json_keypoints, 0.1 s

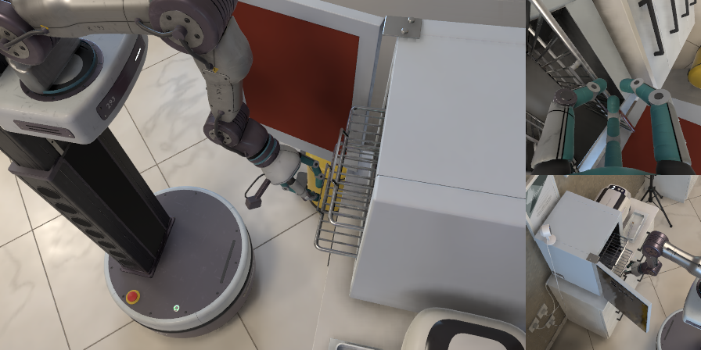R 495 -18 148, 64 -3 -77, -38 85 -35, 18, tips 0 -16 123, 14 8 123, -13 8 123. Camera 577 -410 890, -22 47 -86, 96 25 -10
{"arm": {"points": [418.3, -14.9, 239.8, 502.4, -34.5, 154.4, 487.9, -2.3, 141.1], "thumb": [0.0, -15.9, 123.4], "index": [13.6, 7.8, 122.7], "middle": [-13.2, 7.6, 122.7]}}

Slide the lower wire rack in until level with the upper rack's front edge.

{"arm": {"points": [434.7, -15.4, 240.3, 518.9, -35.8, 155.0, 504.2, -2.9, 141.4], "thumb": [0.0, -15.5, 123.4], "index": [13.7, 8.3, 122.9], "middle": [-13.7, 8.3, 122.9]}}
